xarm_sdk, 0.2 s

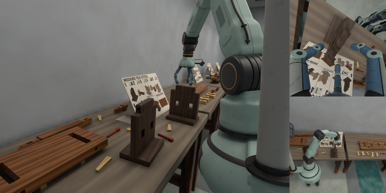R 288 -388 247, 0 0 -100, 1 100 0, 78, tips 0 -48 147, 40 23 147, -40 23 147. Base. Camera -21 584 399, 51 -83 -25, -85 -53 4
arm.set_servo_cartesian([288.0, -387.6, 247.1, 180.0, 0.1, 179.1])
arm.set_gripper_position(466)
arm.move_thumb(0.0, -48.0, 146.7)
arm.move_index(40.3, 23.1, 146.6)
arm.move_middle(-40.2, 23.0, 146.6)
base.move(0.0, 0.0, 0.0)

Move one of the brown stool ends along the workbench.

arm.set_servo_cartesian([288.1, -387.2, 247.4, 180.1, 0.0, 179.1])
arm.set_gripper_position(395)
arm.move_thumb(0.0, -45.0, 146.7)
arm.move_index(39.3, 22.1, 146.6)
arm.move_middle(-39.2, 22.0, 146.6)
base.move(0.0, -0.1, 0.0)
